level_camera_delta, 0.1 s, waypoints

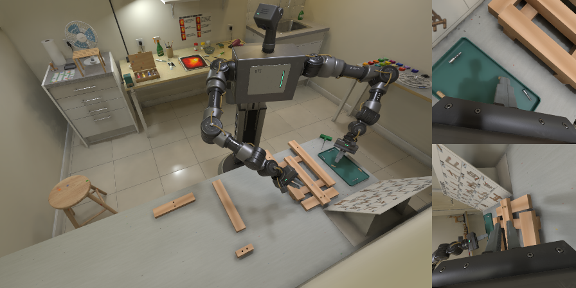R 385 829 506, 82 57 -7, -56 77 -30, 12. L 703 923 729, -30 88 -37, -78 0 63, 0. Base. Camera 975, -1 73 69, 100 2 0

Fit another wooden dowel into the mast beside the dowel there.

R500500500500500500501 L501498497517473501514 B500500500
